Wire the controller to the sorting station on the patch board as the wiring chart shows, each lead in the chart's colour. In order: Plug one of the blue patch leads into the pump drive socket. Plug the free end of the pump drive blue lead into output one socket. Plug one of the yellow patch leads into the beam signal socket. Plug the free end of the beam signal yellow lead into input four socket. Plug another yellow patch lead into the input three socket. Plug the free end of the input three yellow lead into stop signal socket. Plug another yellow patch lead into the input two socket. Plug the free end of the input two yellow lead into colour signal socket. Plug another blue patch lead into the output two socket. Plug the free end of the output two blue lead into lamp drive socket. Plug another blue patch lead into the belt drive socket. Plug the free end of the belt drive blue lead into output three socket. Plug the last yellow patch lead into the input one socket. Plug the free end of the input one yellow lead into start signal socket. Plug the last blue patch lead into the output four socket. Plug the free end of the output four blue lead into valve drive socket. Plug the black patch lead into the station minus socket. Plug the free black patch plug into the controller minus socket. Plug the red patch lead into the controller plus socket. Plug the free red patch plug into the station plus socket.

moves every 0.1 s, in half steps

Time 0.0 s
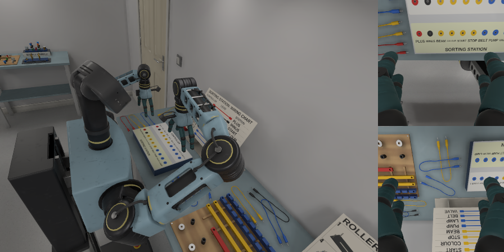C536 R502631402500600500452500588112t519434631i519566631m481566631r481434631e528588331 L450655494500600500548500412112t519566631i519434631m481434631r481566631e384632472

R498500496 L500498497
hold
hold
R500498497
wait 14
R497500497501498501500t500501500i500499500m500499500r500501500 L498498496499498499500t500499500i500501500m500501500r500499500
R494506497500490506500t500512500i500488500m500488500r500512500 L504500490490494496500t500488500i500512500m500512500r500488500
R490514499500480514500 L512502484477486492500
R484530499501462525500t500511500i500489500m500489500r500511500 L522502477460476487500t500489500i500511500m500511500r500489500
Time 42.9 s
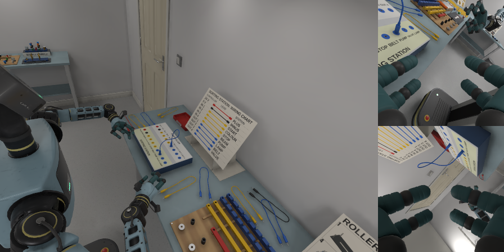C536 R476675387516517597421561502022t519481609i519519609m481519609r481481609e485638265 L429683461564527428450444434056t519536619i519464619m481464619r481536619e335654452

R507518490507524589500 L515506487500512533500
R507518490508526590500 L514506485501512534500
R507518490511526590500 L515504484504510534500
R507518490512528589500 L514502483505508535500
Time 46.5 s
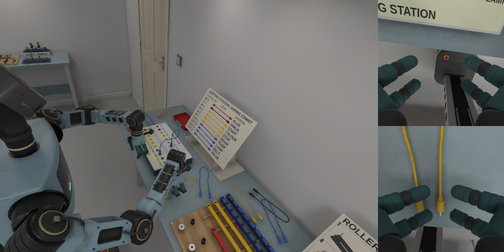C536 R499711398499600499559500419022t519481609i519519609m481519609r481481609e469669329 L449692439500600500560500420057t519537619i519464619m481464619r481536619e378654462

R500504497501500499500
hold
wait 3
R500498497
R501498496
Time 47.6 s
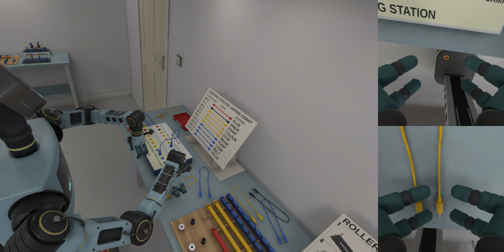C536 R499712398500600500559500419022t519481609i519519609m481519609r481481609e469669328 L449692439500600500559500420057t519537619i519464619m481464619r481536619e377654462

R499530501
R499540501
R497540500
R497532500
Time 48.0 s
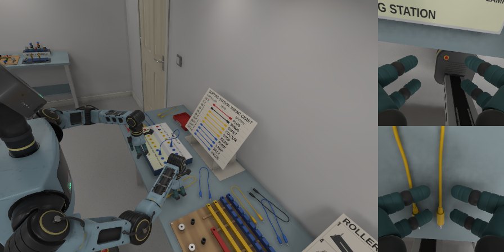C536 R499718399500600500559500419022t519481609i519519609m481519609r481481609e468670329 L449692439500600500559500420057t519537619i519464619m481464619r481536619e377654462

R499524499t500505500i500495500m500495500r500505500
R499514499
R498508496t500505500i500495500m500495500r500505500
R498504496t500505500i500495500m500495500r500505500
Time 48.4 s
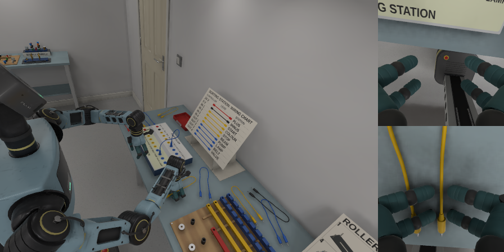C536 R499721399500600500559500419012t519486609i519514609m481514609r481486609e467671329 L448692439500600500559500420057t519537619i519464619m481464619r481536619e377654462

Rt500505500i500495500m500495500r500505500
Rt500505500i500495500m500495500r500505500
Rt500505500i500495500m500495500r500505500
Rt500505501i500496501m500496501r500504501
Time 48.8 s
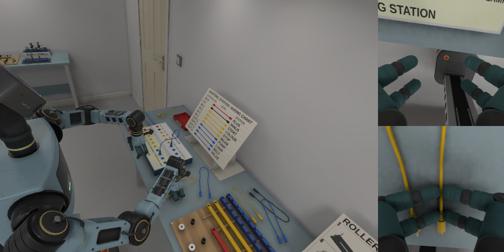C536 R499721399500600500559500419001t519491609i519509608m481510609r481491609e467671329 L448692439500600500559500420057t519537619i519464619m481464619r481536619e378654462

Rt500504501i500496501m500501501r500499501
Rt500505500i500495500
Rt500505500i500495500
R500504497t500506499i500494499
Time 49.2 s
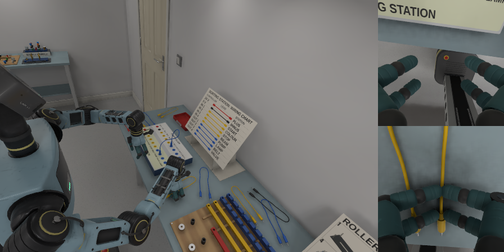C536 R499721399500600500559500419000t519495611i519508610m481511610r481490610e467671329 L448692439500600500559500420057t519537619i519464619m481464619r481536619e378654462

R500504497t500506495i500491493m500491494r500509494
R500502497t500511490i500483485m500483487r500517487
R500498497t500513487i500480480m500481483r500519483
R500488497t500511489i500483484m500486488r500514488
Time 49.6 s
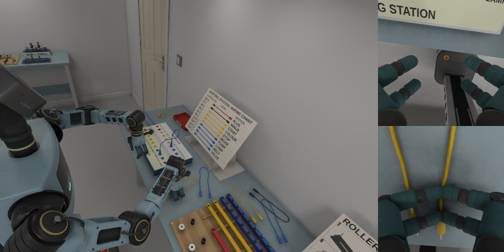C536 R499721399500600500559500419000t519496609i519507610m481506607r481494607e467671329 L449692439500600500559500420057t519537619i519464619m481464619r481536619e378654462

R498480496i500483484m500486488r500514488
R498474496t500510491i500484486m500487490r500513490
R497474497t500508493i500487490m500491493r500509493
R499480499t500507494i500489491m500492494r500508494
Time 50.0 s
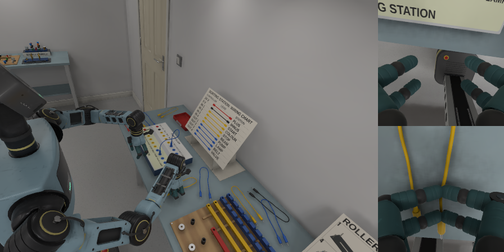C536 R499717399500600500559500419000t519496609i519507610m481506608r481494608e468670329 L448692439500600500559500420057t519537619i519464619m481464619r481536619e377654462

hold
hold
hold
R503482491500498500500 L505500480497500500500
R509464481501492499500 L514502461493500502500
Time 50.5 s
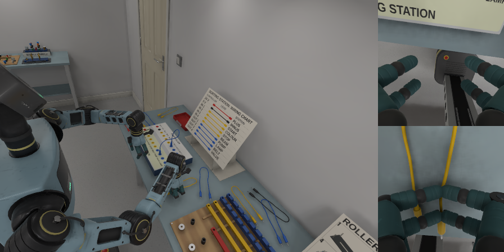C536 R499716399500600500559500419000t519496609i519507610m481507608r481494608e468670329 L449692439500600499559499420057t519537619i519464619m481464619r481536619e378654462

R524448463503478494500 L536506435486502503500
R538444442503462491500i500488490m500491493r500509493e537494449 L560506419480504503500
R547444429501448490500t500509492i500486488m500489491r500511491 L589506414480506503500
R556446421498440493500t500510491i500484486m500487489r500513489 L609504416485504505500
